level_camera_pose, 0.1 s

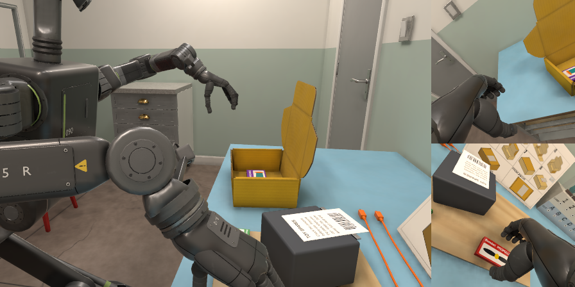R 24 307 302, 0 100 0, 98 0 -19, 65, tips 15 6 124, 21 87 125, 4 87 125, -13 87 122, -28 89 109. L 21 184 1056, 15 98 -13, -99 14 -7, 70, tips 15 -4 125, 21 -89 126, 4 -89 125, -13 -90 121, -27 -90 109. Base. Camera 356, 0 29 96, 100 0 0
R506577325500600500598500481065t500500500i500500500m500500500r500500500l500500500 L505546514515598487401514493070t500500500i500500500m500500500r500500500l500500500 B500500500

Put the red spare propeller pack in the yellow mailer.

R506582325500600500598500481065t500499500l500501500 Ll500499501
